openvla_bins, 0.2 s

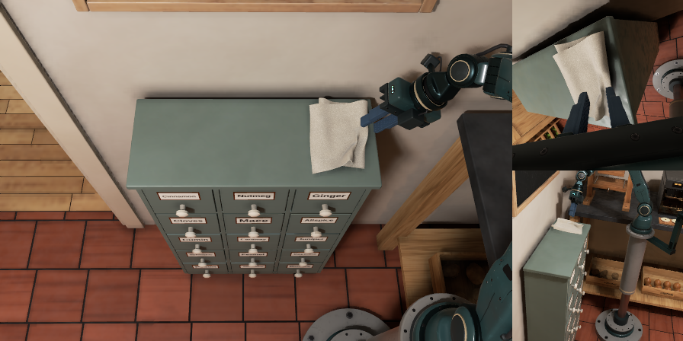R 235 -95 928, -52 31 80, 85 29 44, 26. Camera 1792, 1 -42 -91

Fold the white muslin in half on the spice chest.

119 119 115 135 145 120 0
